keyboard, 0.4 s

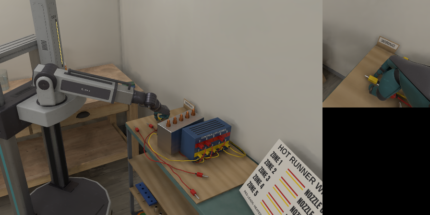R 6 1010 1703, -16 95 27, 86 0 51, 9, tips 15 28 122, 15 67 123, 6 36 86, -8 31 78, -18 32 70. Base. Camera 1884, 1 48 88, 100 -1 0

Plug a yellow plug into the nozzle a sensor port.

> x8 thumb 0 5 1 index 1 -6 -1
